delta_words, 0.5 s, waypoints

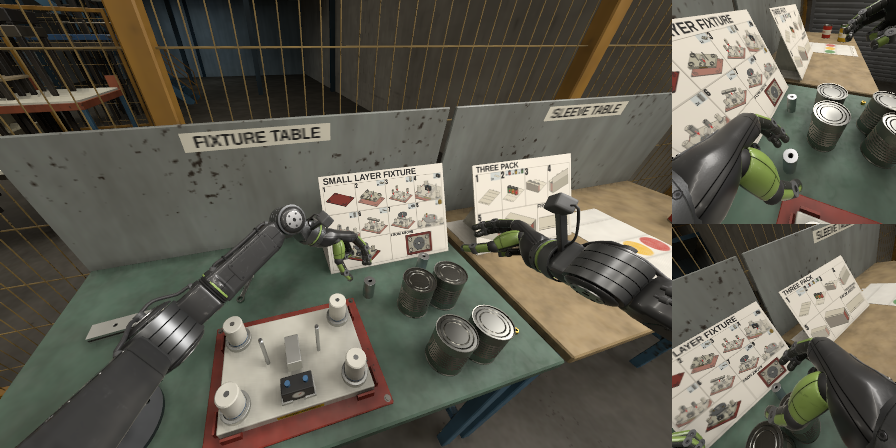R 302 344 409, -60 57 56, 68 -1 74, 60, tips 15 9 124, 24 85 125, 6 84 125, -10 40 66, -21 39 60. L 56 463 434, 44 81 -39, -65 -1 -76, 55, tips 15 -12 124, 23 -82 125, 6 -82 125, -10 -40 66, -21 -39 60. Base. Camera 584, 0 60 80, 100 0 0

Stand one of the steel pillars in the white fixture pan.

R right 0 open 1t500500500i500500500m500501500r500500500l500500500 L right 9 down 27 away 18 tipnear 6 ccw 5 tipright 6 open 1t500501500i500499500m500500500r500500501l500500500 B500500500
